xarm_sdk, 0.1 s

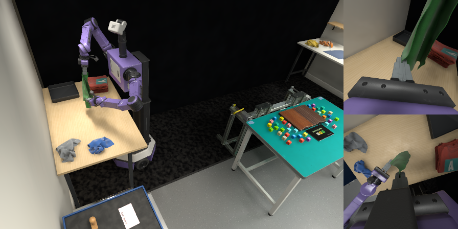R 379 -12 1228, 14 -3 -99, -28 -96 -1, 2. L 410 47 1008, 35 -86 -36, -93 -38 0, 2. Base. Camera 761 1651 2219, -47 -60 -65, -83 56 8
right.set_servo_cartesian([379.2, -12.3, 1227.6, -179.3, -8.4, -16.7])
right.set_gripper_position(17)
left.set_servo_cartesian([410.0, 47.1, 1008.1, -179.9, -68.8, -67.9])
left.set_gripper_position(17)
base.move(0.0, 0.0, 0.0)

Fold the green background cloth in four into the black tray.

right.set_servo_cartesian([382.8, -23.3, 1225.3, -179.0, -9.1, -6.6])
right.set_gripper_position(0)
left.set_servo_cartesian([413.9, 56.0, 1015.4, -180.0, -64.7, -70.9])
left.set_gripper_position(10)
